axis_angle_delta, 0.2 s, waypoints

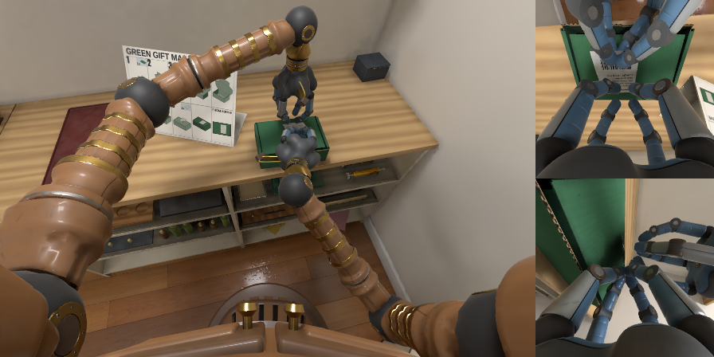R 650 -93 123, 94 -12 -33, 18 -66 73, 3, tips 0 -11 179, 12 0 179, 1 12 179, -10 1 180. L 724 -68 140, -1 0 -100, -82 57 1, 28, tips 0 23 179, 23 0 179, 0 -24 179, -24 0 179. Base. Head 1 57. Camera 106 1 703, 54 1 -84, 2 -100 0

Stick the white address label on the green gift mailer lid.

right position: 0.0 0.0 -0.9; rotation: 0.18 0.77 0.61 0.1; gripper: 0.0; thumb: 0.0 0.6 -0.3; index: -1.0 0.0 -0.5; middle: 0.1 -0.8 -0.4; ring: 1.2 0.1 -0.7
left position: 0.0 -1.3 -2.8; rotation: -0.08 -0.99 0.06 0.3; gripper: 2.8; thumb: 0.0 0.0 0.0; index: 0.0 0.0 0.0; middle: 0.0 0.0 0.0; ring: 0.0 0.0 0.0
base: 0.0 0.0 0.0
